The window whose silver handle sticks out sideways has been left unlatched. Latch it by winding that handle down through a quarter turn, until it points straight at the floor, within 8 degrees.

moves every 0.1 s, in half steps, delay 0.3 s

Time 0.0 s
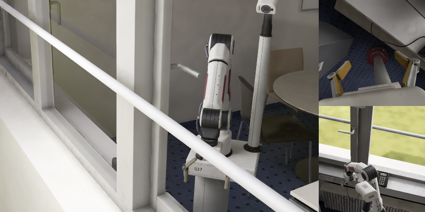C522 R554746669500600500403500526144

hold
R500496497496502499500
R498490493491504498500
R498478487481510497500
R499464477470514495500
R501452472463520494500
R502442467457522494500
R502438464457524494500
R504434463456524492500
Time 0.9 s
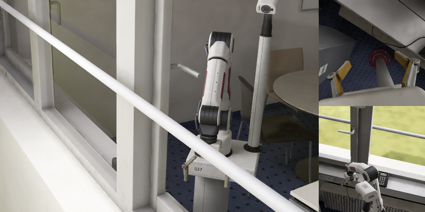C522 R554742666502599489405505531144

R502432462454524494500
R499430462456524495500
R497428462457526494500
R492426461457526494500
R489422461459528492500
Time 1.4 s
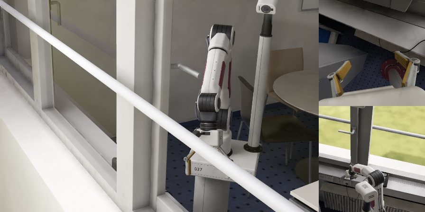C522 R555730659502592460412520542144

R489418458459528492500
R491414459458528490500
R488410460458528490500
R488404462460528488500
R488398468460528488500
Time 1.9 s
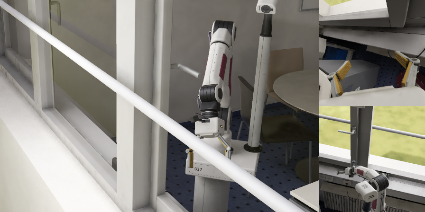C522 R553714651496577436422537550144

R493394469458528487500
R497394470460528485500
R500394470458528484500
R500392473459528482500
R500390476461528484500
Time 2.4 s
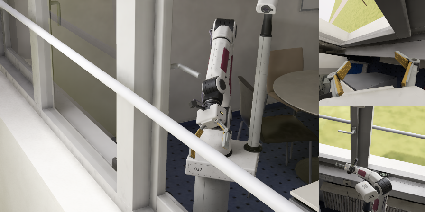C522 R551695644487557419436557550144

R500388479461528484500
R499388480464530484500
R493388483464532484500
R492388485465534485500
R488392486467534486500
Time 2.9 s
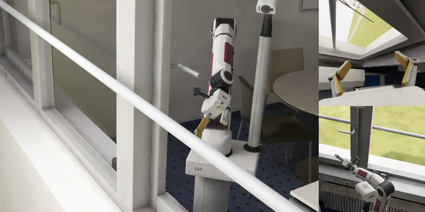C522 R551676639477537410451575544144

R489394488468536485500
R490398491470536486500
R491402492470538486500
R488408492471540487500
R488412492474542487500
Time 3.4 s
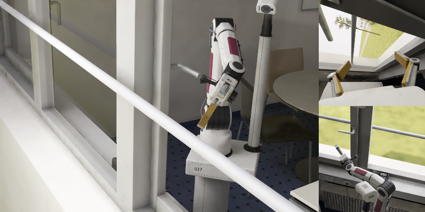C522 R549654636460520411469589534144

R488414495474542487500
R490420496474542487500
R490428499472542489500
R492434500474542490500
R489438501474542490500
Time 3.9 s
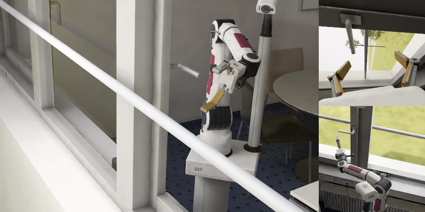C522 R547634635436508424487597521144

R477446493475538491500
R457458483477532493500
R442472472483522495500
R435484468
R439492469494506500500
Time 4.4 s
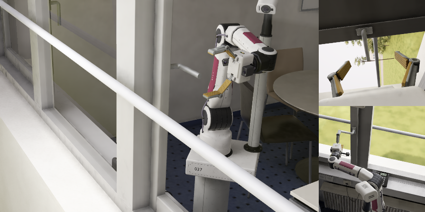C522 R544621634418502443499600506144

R449496473
R464498481
hold
hold
hold
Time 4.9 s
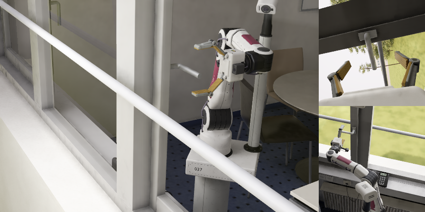C522 R533618629413501450501600500144

hold
R499500499500500500460
R497502497500500500460
R496504496500500500460
R496504496500500500460
R497502497500500500460
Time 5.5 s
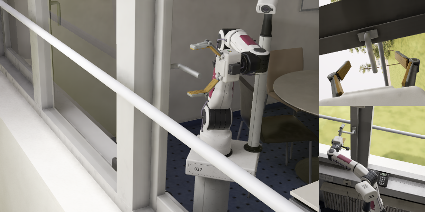C522 R530618627413500450500600500144

R499500499500500500460
R500500500500500500460
R500500500500500500460
R500502500501500501460
R500508500510500507460
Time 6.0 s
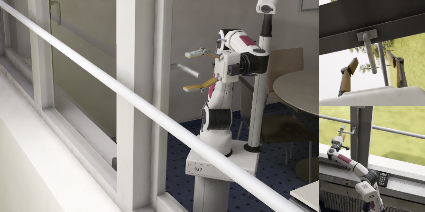C522 R530618627413500450500600500078

R497516500522500512460
R496524502532500518460
R493528505539500522460
R493534507544500526500
R492536509547500526500
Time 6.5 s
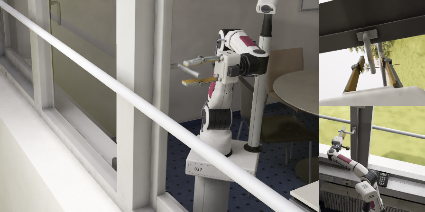C522 R530619627413500450498600504041

R491536510548500527500
R491534513548500527500
R491532516548500527500
R491532516547500526500
R490530518547502526500
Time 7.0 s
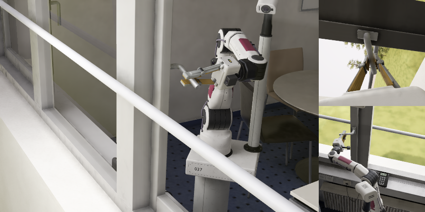C522 R528626628414500450479591535016

R485530519548502527500
R486530522548502527500
R484528524548502527500
R484524524547502526500
R484522524547502526500
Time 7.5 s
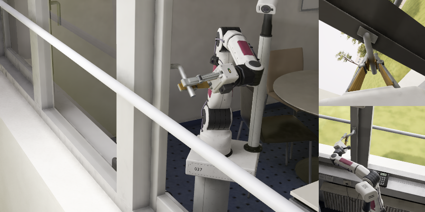C522 R527631631414500449464570561016

R483520525547502526500
R482518526548502527500
R482516526548502527500
R482514526548502527500
R483512522544502526500
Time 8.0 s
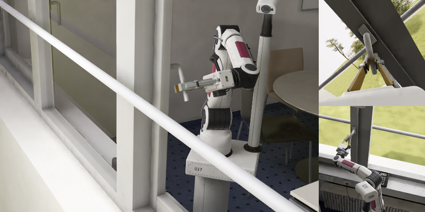C522 R524635635414500449454544577016

R485508519539502522500
R488506516532502518500
R491504513525502514500
R493504507518502510500
hold
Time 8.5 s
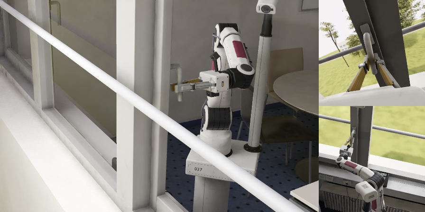C522 R521637641414500449450509586016

hold
hold
hold
R500504500504500501540
R501502501504500501540
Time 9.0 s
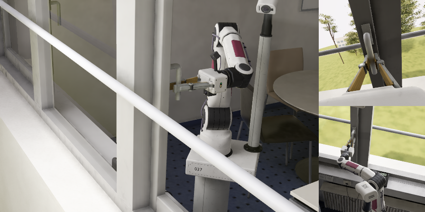C522 R520637643414500450450499586016

R503502503504500501540
R507502507504500501540
R525502517503500503540
R547500529501500501540
R575500543500500500540
R594500554500500500540
R595500556500500500540
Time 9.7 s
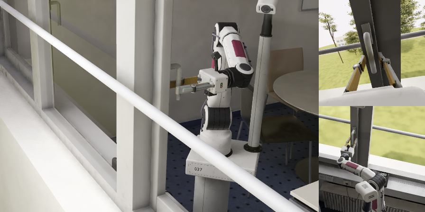C522 R521637644414500450450498586056

R583502548500502500540
R557500532500502500533
R531502517
hold
hold
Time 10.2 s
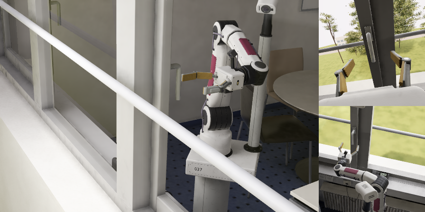C522 R539637654414500450450497586143

hold
hold
hold
hold
hold
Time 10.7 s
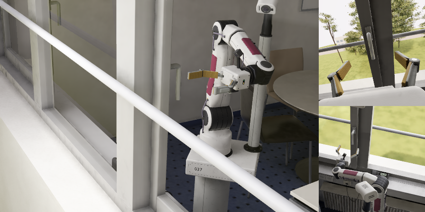C522 R541637655413500450450497587144

hold
hold
hold
hold
hold
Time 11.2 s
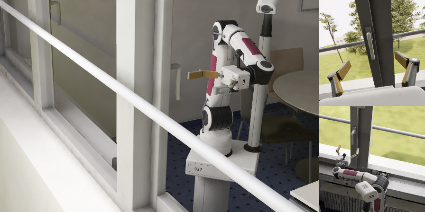C522 R541637655413500450450497587144

done
